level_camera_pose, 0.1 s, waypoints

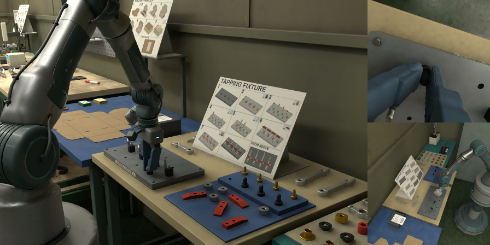R -128 523 1282, -4 100 6, -55 -7 84, 11. Base. Camera 560, -1 28 96, 100 3 0
R468631571496600506445493584011 B500500500

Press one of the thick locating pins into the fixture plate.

R468631571496600506445493583000
